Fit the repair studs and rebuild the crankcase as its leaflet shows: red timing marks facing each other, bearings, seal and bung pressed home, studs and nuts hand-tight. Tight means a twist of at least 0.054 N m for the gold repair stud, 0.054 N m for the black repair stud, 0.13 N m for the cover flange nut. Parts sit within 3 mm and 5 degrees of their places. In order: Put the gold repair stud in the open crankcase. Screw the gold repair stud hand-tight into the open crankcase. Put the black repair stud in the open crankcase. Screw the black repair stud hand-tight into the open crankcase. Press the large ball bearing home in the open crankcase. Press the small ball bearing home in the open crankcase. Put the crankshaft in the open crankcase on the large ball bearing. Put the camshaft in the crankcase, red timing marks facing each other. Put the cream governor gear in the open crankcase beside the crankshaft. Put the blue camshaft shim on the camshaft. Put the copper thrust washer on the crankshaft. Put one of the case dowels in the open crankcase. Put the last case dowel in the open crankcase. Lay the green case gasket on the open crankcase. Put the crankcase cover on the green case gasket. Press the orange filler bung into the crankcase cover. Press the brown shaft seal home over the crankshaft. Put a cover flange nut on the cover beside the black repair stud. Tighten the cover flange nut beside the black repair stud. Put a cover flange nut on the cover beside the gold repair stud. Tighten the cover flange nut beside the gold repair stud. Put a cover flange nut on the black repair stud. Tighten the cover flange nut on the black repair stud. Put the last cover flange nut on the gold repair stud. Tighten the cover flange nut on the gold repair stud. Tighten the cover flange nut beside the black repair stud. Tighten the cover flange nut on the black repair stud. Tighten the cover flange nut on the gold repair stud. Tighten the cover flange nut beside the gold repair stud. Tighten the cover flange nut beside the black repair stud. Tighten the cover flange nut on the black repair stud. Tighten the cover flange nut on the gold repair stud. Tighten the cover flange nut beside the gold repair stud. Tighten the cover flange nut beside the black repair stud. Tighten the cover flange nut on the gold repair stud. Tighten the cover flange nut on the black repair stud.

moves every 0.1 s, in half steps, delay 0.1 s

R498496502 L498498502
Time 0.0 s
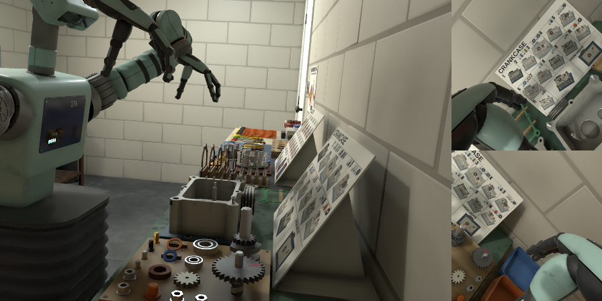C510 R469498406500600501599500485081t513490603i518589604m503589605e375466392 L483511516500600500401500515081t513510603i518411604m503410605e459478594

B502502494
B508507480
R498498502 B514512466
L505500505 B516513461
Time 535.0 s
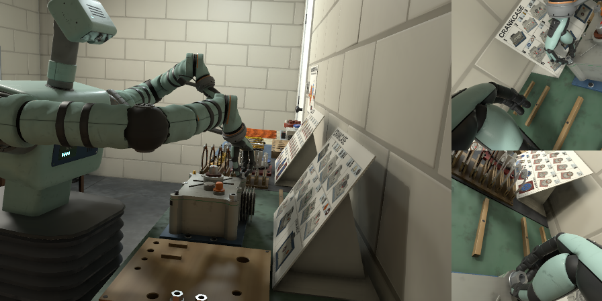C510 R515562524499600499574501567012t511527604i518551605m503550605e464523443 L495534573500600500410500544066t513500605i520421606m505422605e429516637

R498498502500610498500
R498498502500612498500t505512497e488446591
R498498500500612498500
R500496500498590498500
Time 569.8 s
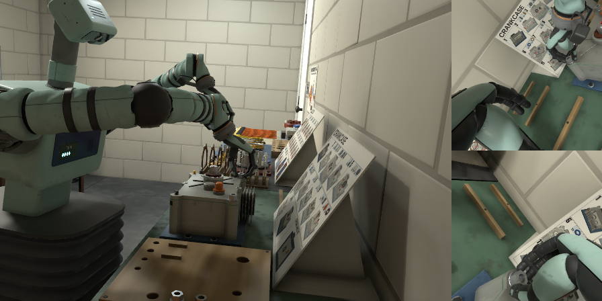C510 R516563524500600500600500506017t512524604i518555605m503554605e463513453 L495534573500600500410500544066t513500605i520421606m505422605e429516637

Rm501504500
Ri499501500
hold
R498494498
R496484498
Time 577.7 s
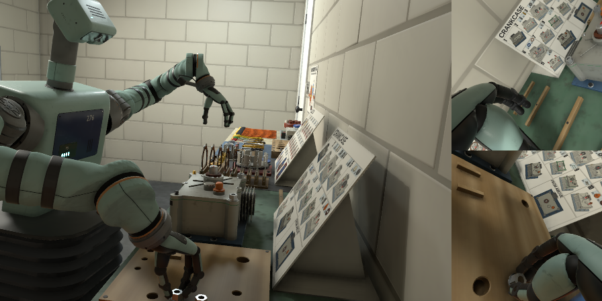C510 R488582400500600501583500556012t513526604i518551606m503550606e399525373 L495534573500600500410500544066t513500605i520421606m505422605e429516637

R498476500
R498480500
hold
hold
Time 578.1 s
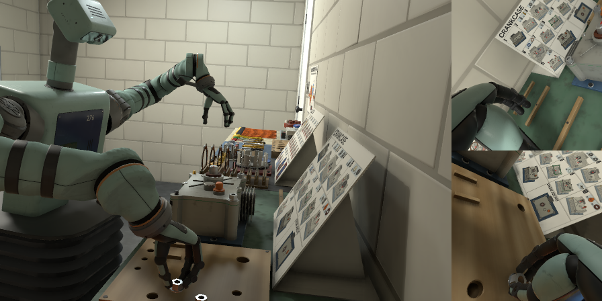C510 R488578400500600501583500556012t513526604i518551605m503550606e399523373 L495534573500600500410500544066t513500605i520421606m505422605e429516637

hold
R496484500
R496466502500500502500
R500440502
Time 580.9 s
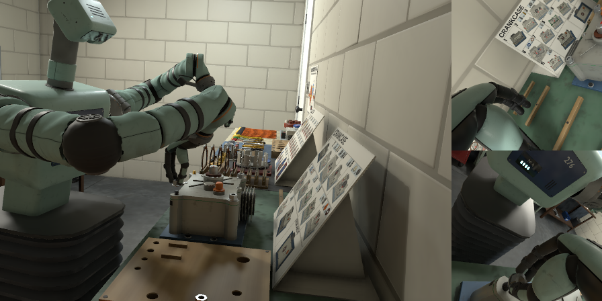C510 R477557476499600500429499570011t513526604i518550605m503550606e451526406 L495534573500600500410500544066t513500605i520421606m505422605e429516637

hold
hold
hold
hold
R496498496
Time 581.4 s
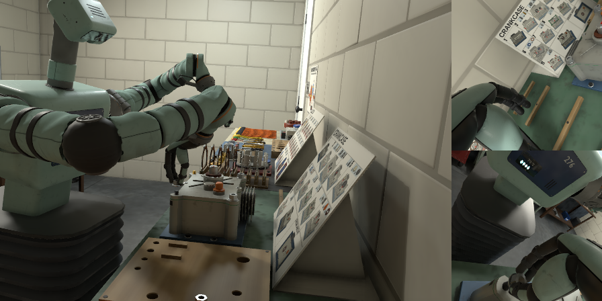C510 R477557476499600500429499570011t513526604i518550605m503550606e451526406 L495534573500600500410500544066t513500605i520421606m505422605e429516637

hold
hold
hold
R498500498
R498504498498500498500
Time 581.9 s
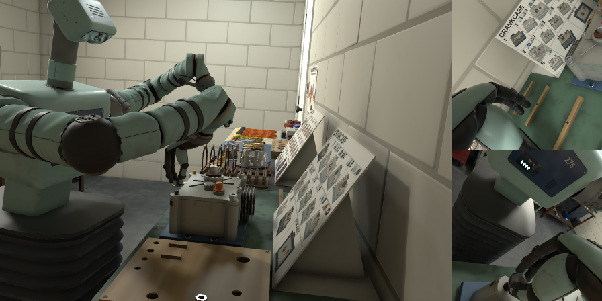C510 R477557476499600500429499570011t513526604i518550605m503550606e451526406 L495534573500600500410500544066t513500605i520421606m505422605e429516637

R496506496
R496508498
R498508498
R500506498
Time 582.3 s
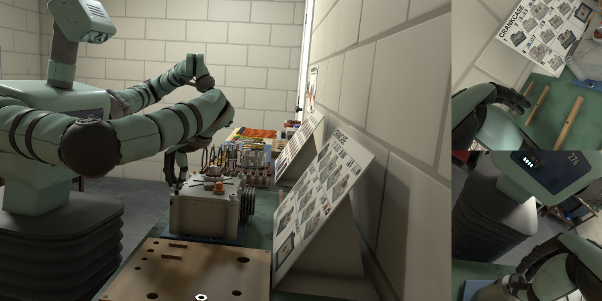C510 R476560476500600499429501570011t513526604i518550605m503550606e451527406 L495534573500600500410500544066t513500605i520421606m505422605e429516637

R498504498
R498504498
R498504498
R498502498
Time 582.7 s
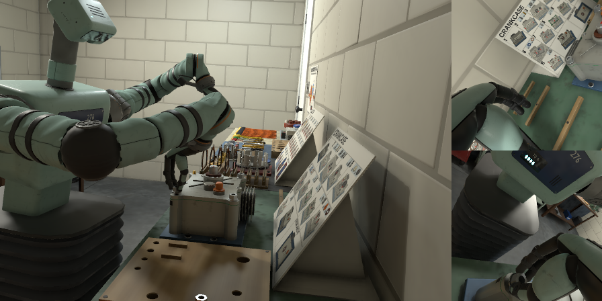C510 R477561476500600499429501570011t513527604i518550605m503550606e451528406 L495534573500600500410500544066t513500605i520421606m505422605e429516637

R498498498
hold
R498498498
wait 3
R498498498502544500500
R496498498502588500500t499507498i499497499m501495498
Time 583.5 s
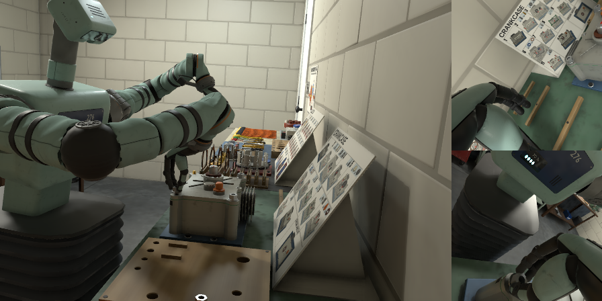C510 R477561476500600499429501570011t513527604i518550605m503550606e451528406 L495534573500600500410500544066t513500605i520421606m505422605e429516637

R496498498502602498500
R498498500502604498500
R498498500502604500500t501507498
R500500500502604500500
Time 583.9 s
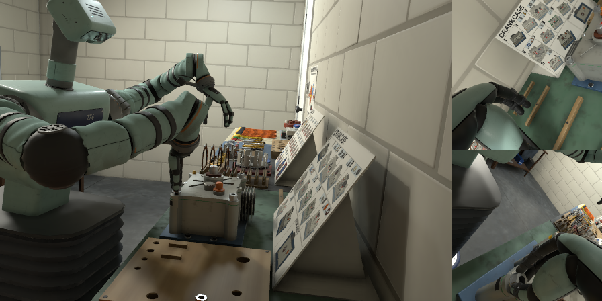C510 R476561476500600499494501600011t512527604i518550605m504551606e441529394 L495534573500600500410500544066t513500605i520421606m505422605e429516637

R500498500502604500500
R498498498502604500500e494462496
R500498498502604500500
R500498500500604500500
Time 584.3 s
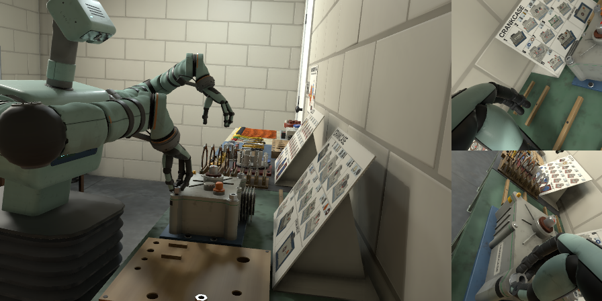C510 R476561476499600500567501574011t513527604i517550605m504551606e436520389 L495534573500600500410500544066t513500605i520421606m505422605e429516637

R500498500500604498500
R500498498500604498500
R500498498500604500500
R500498498498602500500
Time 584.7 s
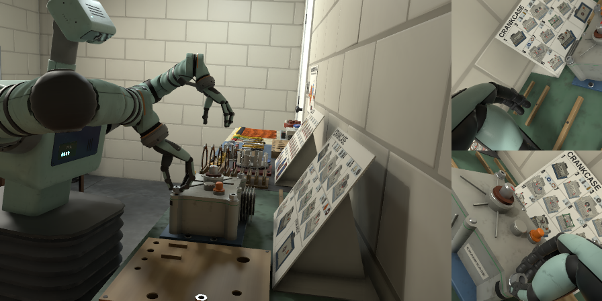C510 R477561477499600502600501504011t513527604i517550605m504551606e445507401 L495534573500600500410500544066t513500605i520421606m505422605e429516637

R498498496498588500500
R496498496498574500500e506422592
R494500498496570502500e475376626
R494500496498580502500e436348681
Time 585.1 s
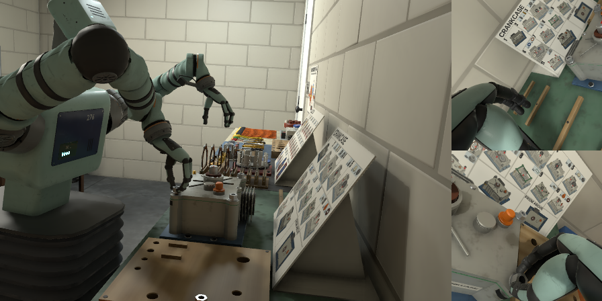C510 R477561476500600502580501440011t513526604i517550605m504550605e450488421 L495534573500600500410500544066t513500605i520421606m505422605e429515637

R496496496500592500500e429388687
R498494498500564498500e458454617
R498494498500522498500
R498496496
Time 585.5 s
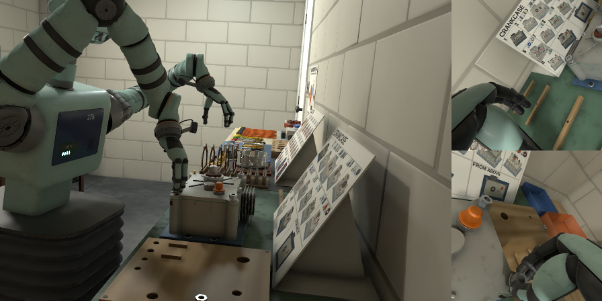C510 R477561476501600501534500406011t514527604i517551605m504551606e438465455 L495534573500600500410500544066t513500605i520421606m505422605e429515637

hold
Rt499507499i500498500m500496499
Rt500503500i500499500m500499500
R496498500500496500500t500500499i500501500m500501500
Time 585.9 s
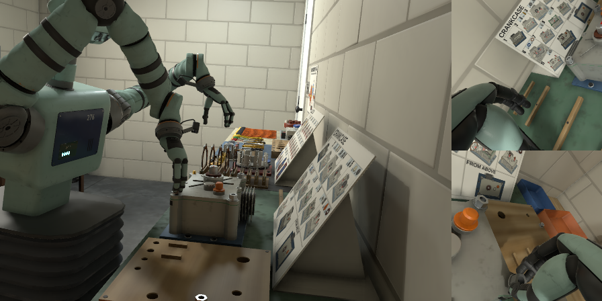C510 R478561476501600501534500406012t513526604i517550605m504549605e438465455 L495534573500600500410500544066t513500605i520421606m505422605e429515637

Rt500499500i500502500m500502500
R498498498500490500500t500498500i500502500
R496498498500458500500t500498500i500503500m500503500
R496500500500424500500t500495500i500505500m500506500
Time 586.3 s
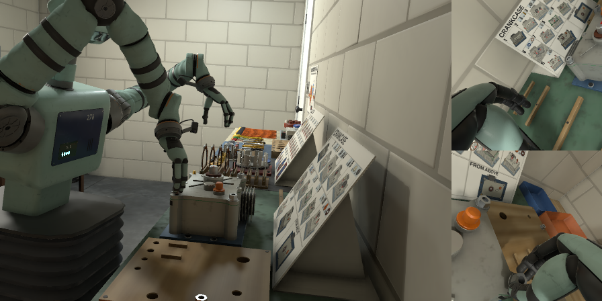C510 R478561476501600501538500407015t514524604i518552605m504552606e438465455 L495534573500600500410500544066t513500605i520421606m505422605e429515637

R494500500500406500500t499494500i500506500m500508500
R494500498502400500500i500505500
R496500498502396500500t499498500
R496498500502396500500i500502500
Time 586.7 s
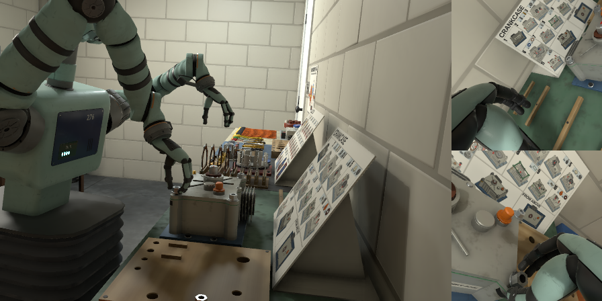C510 R477562476500600501587500451027t513519605i518558605m504559606e438466437 L495534573500600500410501544066t513500605i520421606m505422605e429515637

R496498498502396498500
R498498496502398498500
R498498496500404500500
R496498496500412500500m500500499e475518454
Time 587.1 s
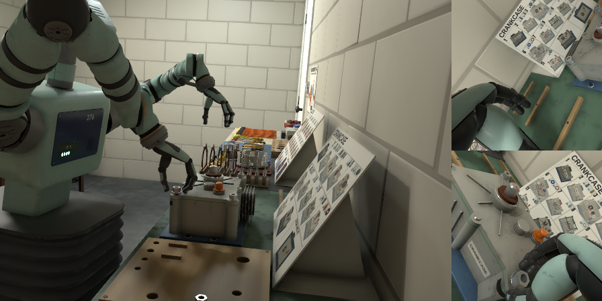C510 R477562477499600501596500528029t513518604i518559605m504560606e435477410 L495534573500600500410500544066t513500605i520421606m505422605e429516637

R496498498502418500500
R500496498502428500500e495518478
R504496500502434500500e509564453
R502498498502430500500e520600446
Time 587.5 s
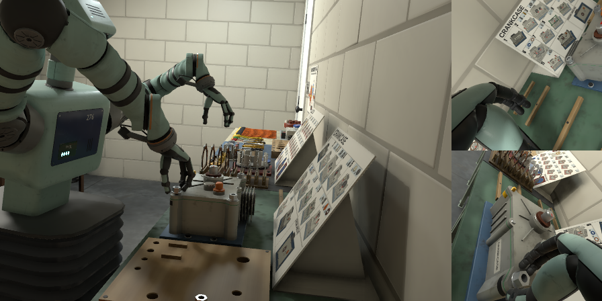C510 R476562476500600499562501579029t513518604i518560605m504560605e431481403 L495534573500600500410501544066t513500605i520421606m505422605e429516637

R500500494502416502500
R498498494502402502500
R496498498502396502500
R496498502502396500500
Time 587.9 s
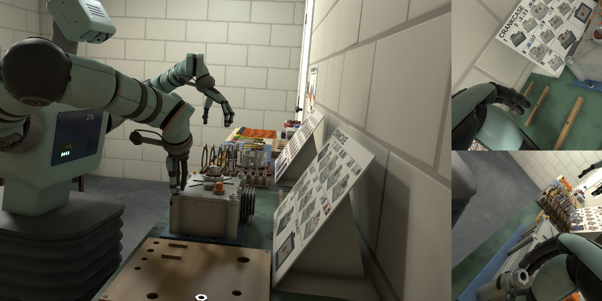C510 R477562475500600499503501600029t513519604i518560605m504560605e437501395 L495534572500600500410500544066t513500605i520421606m505422605e429516637

R496498502500396500500
R498498500500408500500e554542556
R500498500500448502500
R498498498e511516511
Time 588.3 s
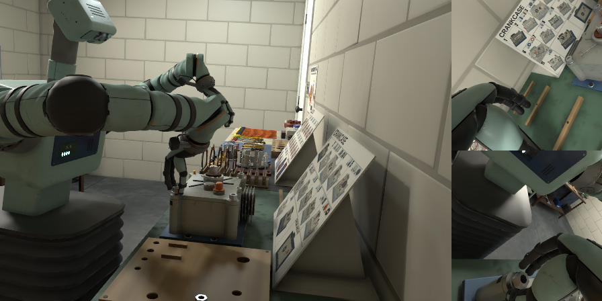C510 R477562476501600501433500574029t513519604i518560605m504560605e448512404 L495534573500600500410500544066t513500605i520421606m505422605e429516637

R496496498498498500500
R496498498
hold
hold
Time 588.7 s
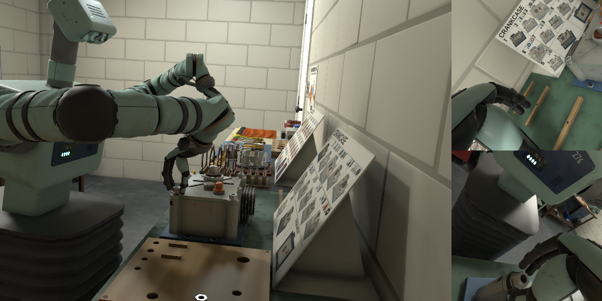C510 R477562475500600500428500569029t513519604i518560605m504560605e450514405 L495534573500600500410500544066t513500605i520421606m505422605e429516637

hold
hold
hold
Rt500504500i500497500m500497500
Rt500505500i500496500m500496500
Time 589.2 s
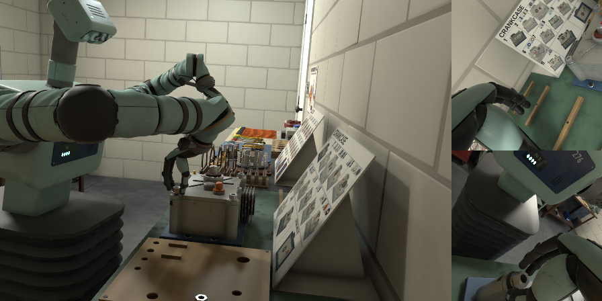C510 R477562476500600500428500570029t513519604i518560605m504560605e450514405 L495534573500600500410500544066t513500605i520421606m505422605e429516637

Rt500505500i500496500m500496500
Rt500505500i500496500m500496500
Rt500504500i500496500m500496500
Rt500504500i500496500m500496500
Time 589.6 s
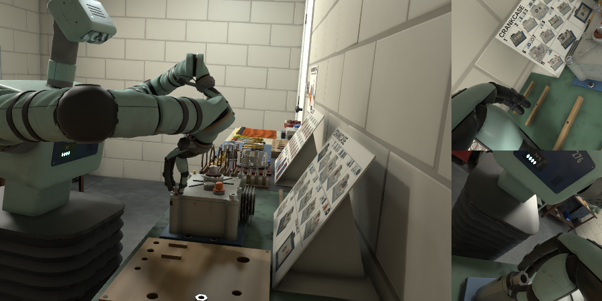C510 R477562476500600500428500570018t513524605i518555605m504555605e450514405 L495534573500600500410500544066t513500605i520421606m505422605e429516637

Rt500499500i500495500m500496500
R496496500t500499500i500499500m500496500
R496498500500514500500t500503499m499500500
R498498500500554500500t501509498i500497499
R498498498500588500500t501514496i500494498m500499499
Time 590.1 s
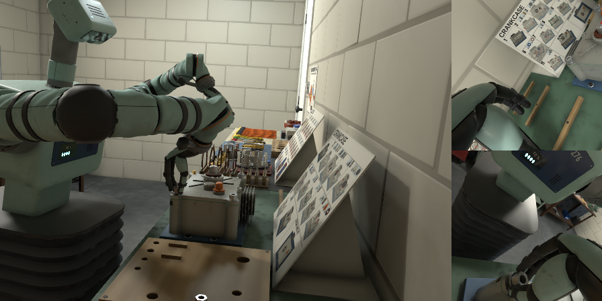C510 R477562476500600500431500573015t513524605i518552605m504551605e449514405 L495534573500600500410500544066t513500605i520421606m505422605e429516637

R496496498500602500500t502514496i500493498m500497499e446476444
R494496500502604500500
R496498500502604498500i499493498m500495498e450442469
R498498500500602498500m501495498
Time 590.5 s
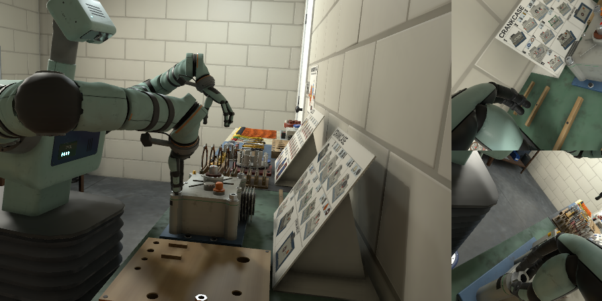C510 R476562476499600499497500600011t513528604i518551605m503553605e439509394 L495534573500600500410500544066t513500605i520421606m505422605e429516637

R498498500500596500500
R498498500502592500500
R498498500502592500500
R498498500502594500500
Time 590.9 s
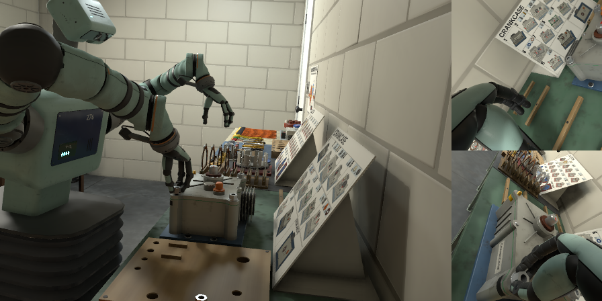C510 R476562476499600500566501575011t513528604i518551605m503553605e433493395 L495534573500600500410500544066t513500605i520421606m505422605e429515637

R498498500500598500500
R500498502500602500500
R500498502500604498500
R500498500498604498500e527432626
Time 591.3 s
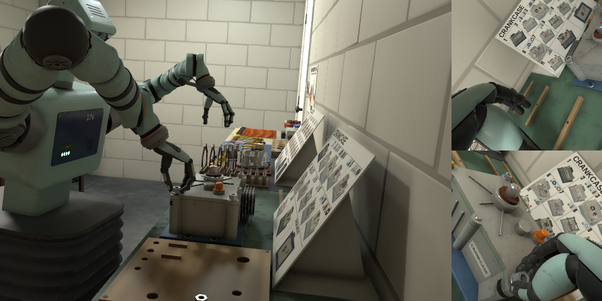C510 R477562477499600502599501510011t513528604i518550605m503553605e439485408 L495534573500600500410500544066t513500605i520421606m505422605e429516637

R500498498498604500500
R500498498498606500500
R498498498498606500500e491456633
R496498496496602500500e468452651
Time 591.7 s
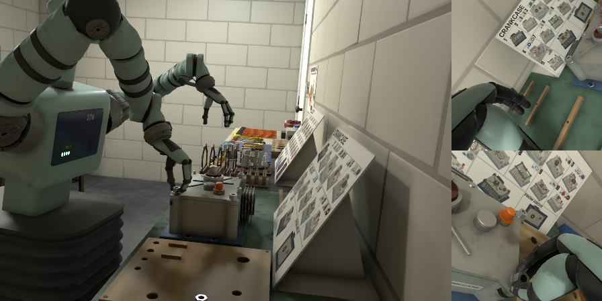C510 R477562477500600502577501436011t513528604i518550605m504553605e443472434 L495534573500600500410500544066t513500605i520421606m505422605e429515637

R498496498498572500500e468468616
R498496500500530498500
hold
hold
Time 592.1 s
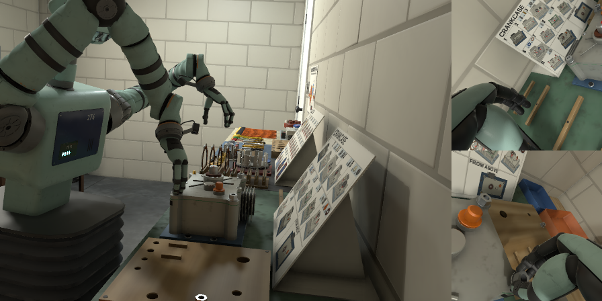C510 R478562477500600501534501406011t513529604i518551605m504554606e438465456 L495534573500600500410500544066t513500605i520421606m505422605e429515637

Rt501507498i499494498m500495498
R496498498500498500500t500503499i500498499m500498499
R496498498500496500500t499500500i500501500m500501500
R496498498500488500500t500499500
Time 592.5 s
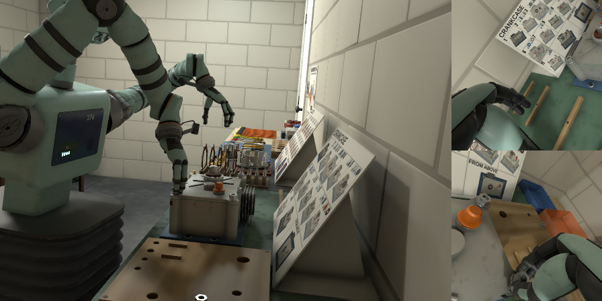C510 R478562477501600501535501406011t513528604i518551605m503553606e438465456 L495534573500600500410500544066t513500605i520421606m505422605e429515637

R496498498500456500500t500499500i500502500m500503500
R496498498500422500500t500498500i500502500m500503500
R496498498500404498500t500496500i500504500m500505500
R496496498502398498500t499493500i500507500m500505500
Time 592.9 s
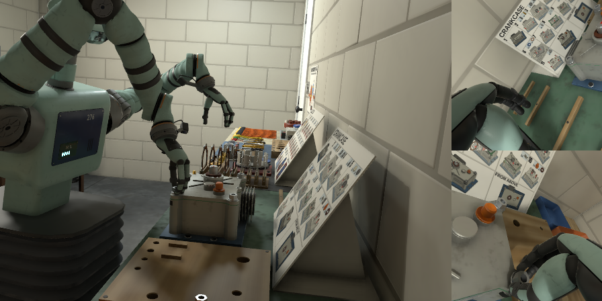C510 R477562477500600501563500422016t513526604i518553605m503555605e438464449 L495534573500600500410500544066t513500605i520421606m505422605e429515637

R496496498502396500500t499493500m500503500e505538367
R496498498500396500500t500496500i500503500
R498498498502396498500i500501500
R498496498502396498500
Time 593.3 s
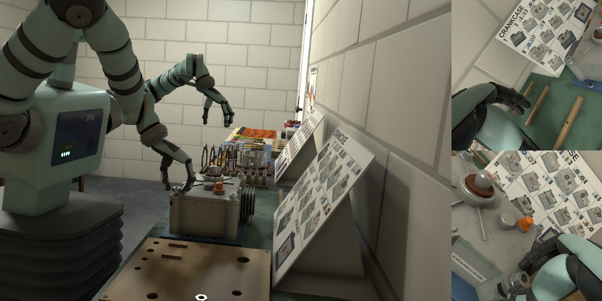C510 R477562477499600500600501490028t512519604i518560605m503560606e438471423 L495534573500600500410500544066t513500605i520421606m505422605e429516637

R496498496500402500500e472538418
R496498496500410500500
R498498498502418500500
R502496498502428500500e498530470
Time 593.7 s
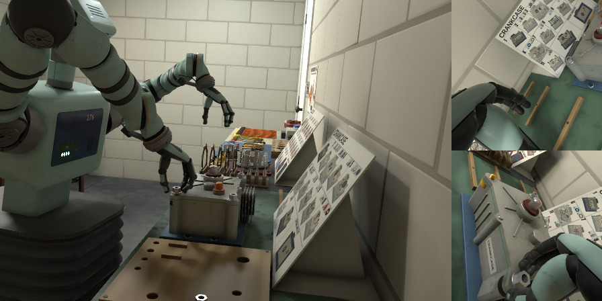C510 R476562476499600499580501561028t513519604i518560605m503560606e432479405 L495534573500600500410501544066t513500605i520421606m505422605e429516637

R504496498502434500500e511574449
R500500496502428500500
R498498494502412500500
R498496496502400502500
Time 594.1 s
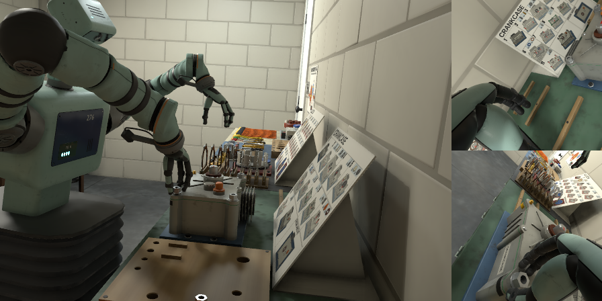C510 R477562476500600499536501593028t513519604i518560605m503560606e434492397 L495534573500600500410500544066t513500605i520421606m505422605e429516637

R498498500502396502500
R498498502502396500500
R498496502500396500500
R500496500498416500500e550542553
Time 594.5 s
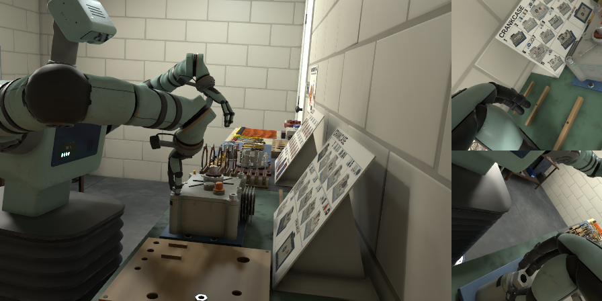C510 R477562476500600500460500592028t513519604i518560605m503560606e444508399 L495534573500600500410500544066t513500605i520421606m505422605e429516637

R500498498498456500500
hold
hold
hold
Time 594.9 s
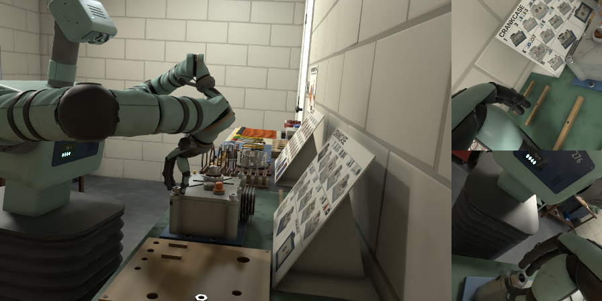C510 R477562476500600500428500569028t513519604i518560605m503560606e450514406 L495534573500600500410500544066t513500605i520421606m505422605e429516637

Rt500505500i500495500m500494500
hold
Ri500495500m500494500
Rt500504500i500495500m500494500
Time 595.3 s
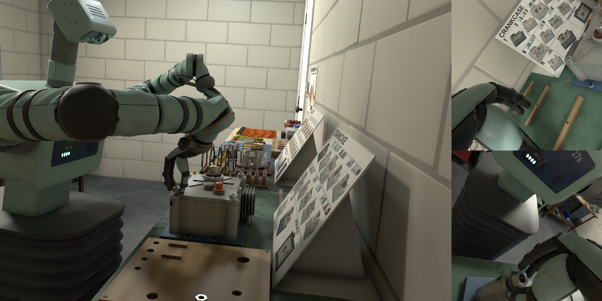C510 R477562476500600500428500570021t513522604i518556605m503556606e450514406 L495534573500600500410500544066t513500605i520421606m505422605e429516637

Ri500495500m500494500
Rt500503500i500495500m500494500
Rt499500500i500499500m500499499
Rt500505499i499497499m500498499
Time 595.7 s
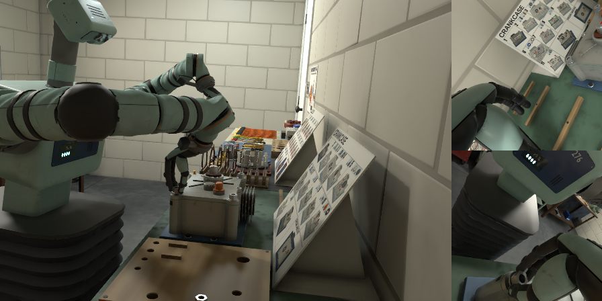C510 R477562476500600500428500570014t513524605i518551606m503550606e450513406 L495534573500600500410500544066t513500605i520421606m505422605e429516637

Rt501510497i499495498m500497498
Rt501512496i499493497m500496498
R496498498500520500500
R496498498500562500500t502511497i500492498m501494498
R496498498500594500500i500492498
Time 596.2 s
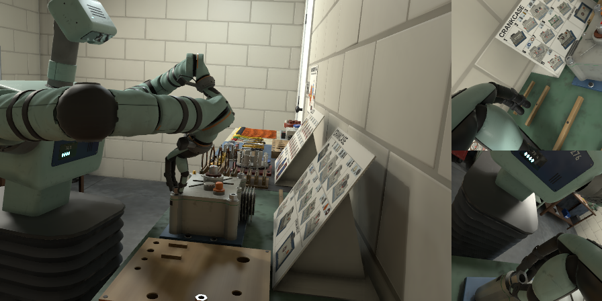C510 R477562476500600500433500574012t512526604i517551605m503550605e449514404 L495534573500600500410500544066t513500605i520421606m505422605e429516637

R494498498502606500500t502512497e444470446
R494498498502608500500
R496498498500606500500
R496498500500602500500
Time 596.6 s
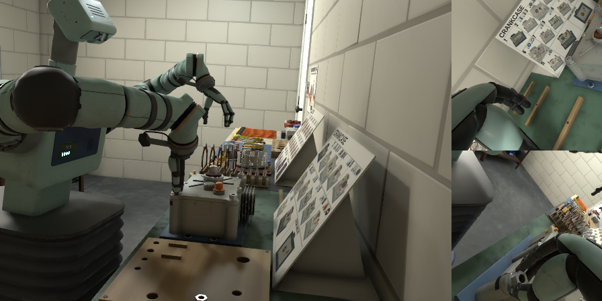C510 R477562476500600500503500600012t512526604i518550605m504550606e438507394 L495534573500600500410500544066t513500605i520421606m505422605e429515637

R494498500502594500500e477416520
R492498501502590500500
R494498500500592500500
R494498502502594500500
